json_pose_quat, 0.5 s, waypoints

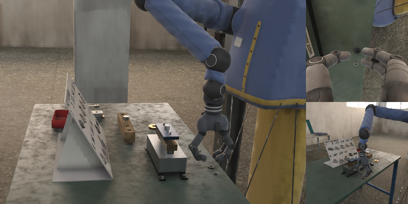R 483 316 34, -6 2 -100, -98 20 6, 28, tips 0 -28 161, 15 22 160, -15 22 160. Base. Camera 1184 1356 604, -39 -88 -29, -92 39 5
{"arm": {"position": [0.483, 0.316, 0.034], "rotation": [0.018, 0.633, -0.774, -0.026], "gripper": 0.028, "thumb": [0.000, -0.028, 0.161], "index": [0.015, 0.022, 0.160], "middle": [-0.015, 0.022, 0.160]}, "base": [0.000, 0.000, 0.000]}

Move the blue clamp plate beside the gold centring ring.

{"arm": {"position": [0.481, 0.315, 0.100], "rotation": [0.019, 0.633, -0.773, -0.026], "gripper": 0.024, "thumb": [0.000, -0.024, 0.159], "middle": [-0.015, 0.023, 0.160]}}
